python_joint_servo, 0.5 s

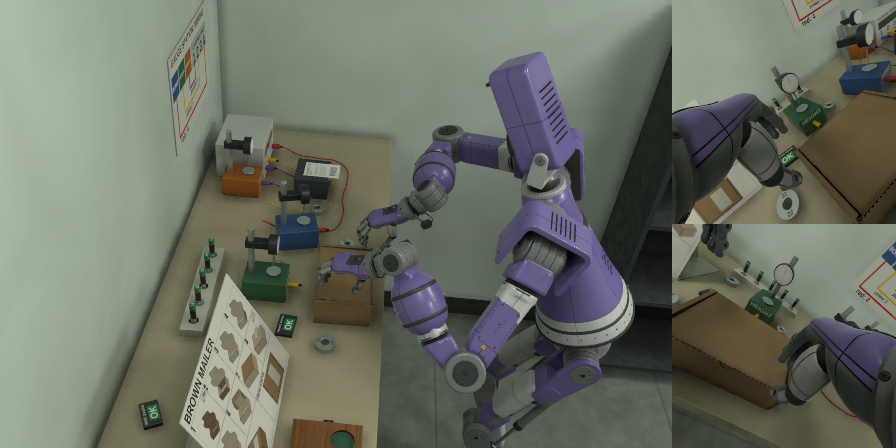R joints 97 30 -86 126 31 -89 83, 465 4 127, 15 3 -99, 97 18 15, 35, tips 15 23 124, 21 73 125, 4 73 125, -13 71 122. L joints 44 41 -7 128 38 -83 28, 504 219 167, 22 -14 -96, -97 9 -24, 60, tips 15 -9 124, 21 -84 125, 4 -84 125, -12 -85 122. Torso joints 458. Base. Camera 216 1538 1425, 18 -76 -62, -96 -27 5
right.servo_j([1.697, 0.526, -1.509, 2.191, 0.539, -1.549, 1.446])
right.gripper.move(0.035)
right.move_thumb(0.015, 0.023, 0.124)
right.move_index(0.021, 0.073, 0.125)
right.move_middle(0.004, 0.073, 0.125)
right.move_ring(-0.013, 0.071, 0.122)
left.servo_j([0.760, 0.707, -0.122, 2.233, 0.671, -1.455, 0.488])
left.gripper.move(0.060)
left.move_thumb(0.015, -0.009, 0.124)
left.move_index(0.021, -0.084, 0.125)
left.move_middle(0.004, -0.084, 0.125)
left.move_ring(-0.012, -0.085, 0.122)
torso.move(0.458)
base.move(0.000, 0.000, 0.000)

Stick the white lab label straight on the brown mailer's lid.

right.servo_j([1.518, 1.087, -1.627, 2.386, -0.230, -1.147, 1.610])
right.gripper.move(0.030)
right.move_thumb(0.015, 0.024, 0.124)
right.move_index(0.021, 0.070, 0.125)
right.move_middle(0.004, 0.069, 0.125)
right.move_ring(-0.013, 0.070, 0.122)
left.servo_j([1.045, 0.602, -0.309, 1.939, 0.739, -1.630, 0.459])
left.move_thumb(0.016, -0.009, 0.124)
